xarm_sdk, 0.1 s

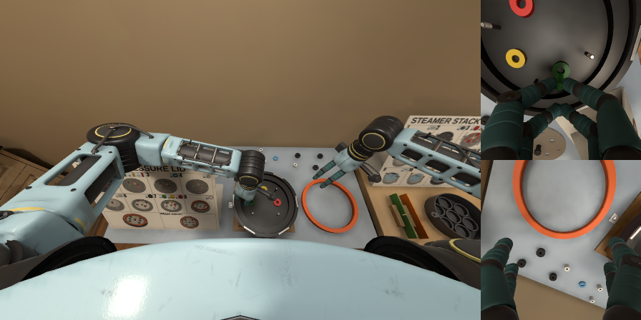R 363 -336 154, 0 0 -100, -48 88 0, 112, tips 19 -66 131, 19 66 131, -19 66 131, -19 -66 131. L 296 -26 107, 0 0 -100, -86 51 0, 4, tips 19 8 130, 19 -12 131, -19 -5 130, -19 5 130. Base. Head 0 60. Camera 120 -2 678, 49 0 -87, 0 -100 0
right.set_servo_cartesian([363.4, -336.5, 154.2, -179.9, 0.0, -151.4])
right.set_gripper_position(850)
right.move_thumb(18.6, -65.9, 131.1)
right.move_index(18.6, 65.7, 131.2)
right.move_middle(-18.6, 65.8, 131.2)
right.move_ring(-18.6, -65.8, 131.2)
left.set_servo_cartesian([296.0, -26.2, 107.4, 179.8, 0.2, -120.9])
left.set_gripper_position(27)
left.move_thumb(18.6, 8.1, 130.3)
left.move_index(18.6, -11.6, 130.8)
left.move_middle(-18.6, -5.2, 129.7)
left.move_ring(-18.6, 5.2, 129.7)
base.move(0.0, 0.0, 0.0)
head.move(0.0, 60.3)

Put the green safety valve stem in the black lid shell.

right.set_servo_cartesian([363.4, -336.6, 154.2, -179.9, 0.0, -151.4])
right.move_thumb(18.6, -65.8, 131.2)
right.move_middle(-18.6, 65.7, 131.2)
right.move_ring(-18.6, -65.7, 131.2)
left.set_servo_cartesian([294.9, -27.1, 106.8, 179.8, 0.2, -120.9])
left.set_gripper_position(0)
left.move_thumb(18.6, -6.6, 123.5)
left.move_index(18.6, 12.2, 117.8)
left.move_middle(-18.6, 14.6, 117.8)
left.move_ring(-18.6, -14.7, 117.8)
base.move(-0.1, 0.1, 0.0)
